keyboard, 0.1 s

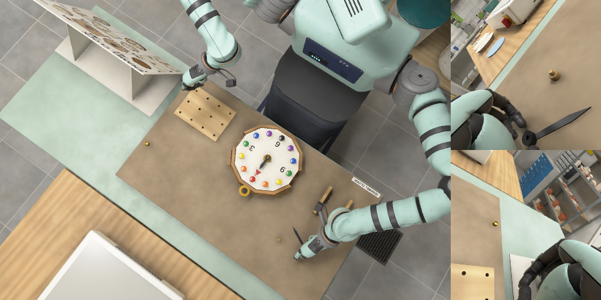R -80 1146 482, 0 100 0, -97 0 -25, 0, tips 12 34 90, 16 41 91, 5 38 53. L 259 1278 13, 0 100 1, 70 0 71, 15, tips 14 -20 90, 14 -59 92, 6 -36 62. Base. Camera 1289, 1 97 24, 100 -1 0

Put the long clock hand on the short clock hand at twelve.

L> x2 thumb 0 -3 0 index 0 3 0
